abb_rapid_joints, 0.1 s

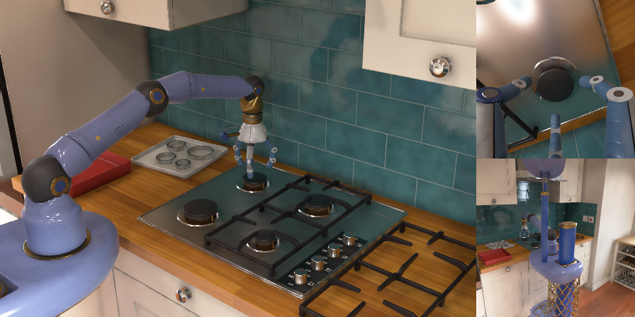R joints -1 66 -27 41 25 77 -47, 694 -85 59, 0 0 -100, 86 50 0, 84, tips 0 -50 146, 44 25 146, -43 25 146. Torso joints 595. Base. Camera -596 -1206 882, 67 61 -42, 66 -75 -3
MoveAbsJ [-1.4,65.6,-26.9,41.0,25.0,77.3,-46.5], vmax, fine, tool0;
g_MoveTo 84.3;
Set_thumb [0.0,-50.4,146.5];
Set_index [43.7,24.9,146.2];
Set_middle [-43.1,24.8,146.2];
Set_torso [595.3];
Set_base [0.0,0.0,0.0];

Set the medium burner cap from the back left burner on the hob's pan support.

MoveAbsJ [-1.4,67.0,-26.4,42.1,25.1,74.8,-46.8], vmax, fine, tool0;
Set_thumb [0.0,-50.9,146.5];
Set_index [44.1,25.0,146.2];
Set_middle [-42.8,24.8,146.2];
Set_base [0.0,0.1,0.0];
